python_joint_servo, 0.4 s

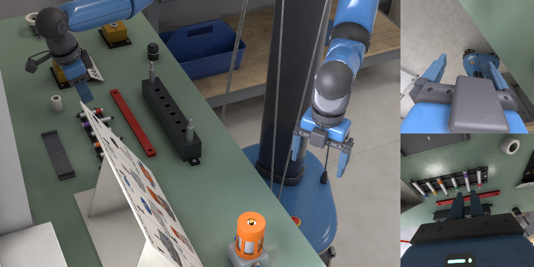R joints 12 33 68 7 -114 -153, 568 -295 964, -20 15 -97, -60 -80 0, 18. L joints 11 17 97 0 -114 -11, 519 300 981, 0 0 -100, 0 -100 0, 94. Torso joints 782. Base. Camera 1588 571 1980, -67 -35 -65, -49 87 2
right.servo_j([0.211, 0.570, 1.180, 0.118, -1.982, -2.671])
right.gripper.move(0.018)
left.servo_j([0.187, 0.298, 1.690, 0.000, -1.989, -0.187])
left.gripper.move(0.094)
torso.move(0.782)
base.move(0.000, 0.000, 0.000)

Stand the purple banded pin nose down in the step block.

right.servo_j([0.208, 0.531, 1.151, 0.115, -1.914, -2.676])
